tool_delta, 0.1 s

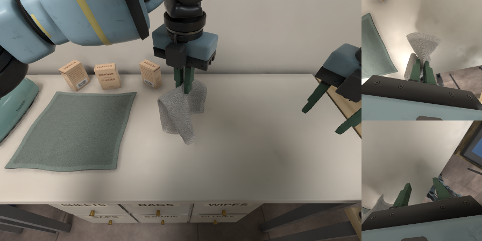R 285 265 221, 0 100 0, 62 0 -78, 56. L 7 266 312, 0 100 0, 89 0 -45, 9. Base. Head 0 52. Camera 1276, 0 78 62, 100 0 0

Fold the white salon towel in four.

R500500500 L516495501501501520496 B500500500 E500500
